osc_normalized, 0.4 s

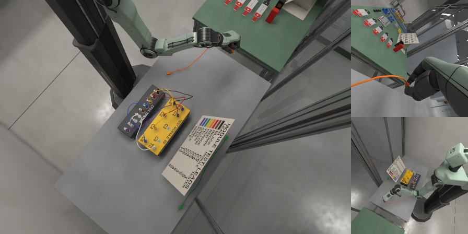R 636 128 220, 42 -7 -90, 57 79 21, 0, tips 18 47 148, 22 72 151, 8 54 76, -14 52 67. Base. Camera 518 -562 1289, -6 21 -98, 96 29 0

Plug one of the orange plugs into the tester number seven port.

[-0.006, 0.006, 0.006, 0.009, 0.001, -0.006, 1.00, -0.011, -0.114, 0.070, -0.025, 0.115, 0.070, 0.000, 0.003, -0.004, 0.000, 0.007, -0.006, 0.000, 0.000, 0.000]
